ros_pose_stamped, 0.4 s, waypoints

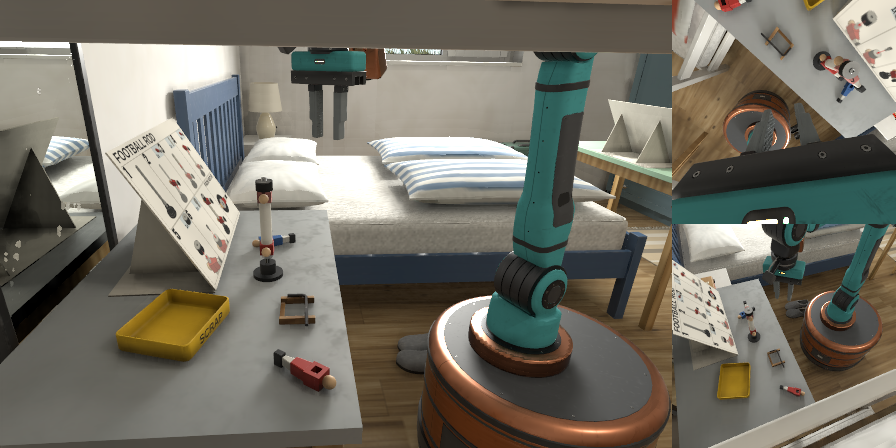R 547 326 300, -1 0 -100, 92 -40 -1, 30. Camera 451 1026 414, 11 -92 -37, -99 -12 2
pose: {position: {x: 0.5473, y: 0.3257, z: 0.3001}, orientation: {x: -0.837, y: -0.548, z: 0.004, w: 0.003}}
gripper: {position: 0.0298}

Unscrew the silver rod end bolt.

pose: {position: {x: 0.6697, y: 0.2831, z: 0.2446}, orientation: {x: -0.945, y: -0.326, z: 0.002, w: -0.003}}
